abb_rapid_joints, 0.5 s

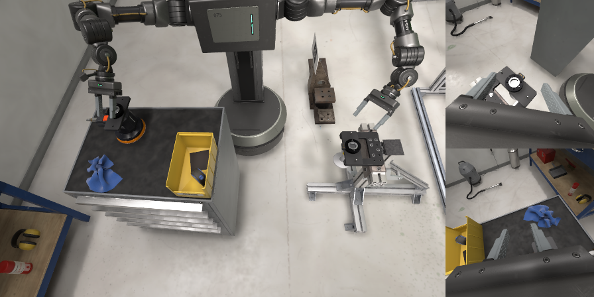R joints 129 60 -107 109 -73 -16 -36, 613 -440 1055, 73 -11 -67, -15 -99 0, 46. L joints 78 94 -103 92 -24 34 -136, 447 566 776, 56 -54 -63, -78 -60 -18, 94. Torso joints 587. Camera 1118 170 1772, -45 -18 -87, -11 98 -15
T_ROB_R: MoveAbsJ [129.2,59.9,-106.5,108.6,-73.2,-15.6,-36.1], vmax, fine, tool0;
T_ROB_R: g_MoveTo 45.9;
T_ROB_L: MoveAbsJ [77.5,94.2,-102.7,92.4,-24.1,33.9,-136.3], vmax, fine, tool0;
T_ROB_L: g_MoveTo 94.5;
Set_torso [586.9];

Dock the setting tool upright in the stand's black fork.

Stop;
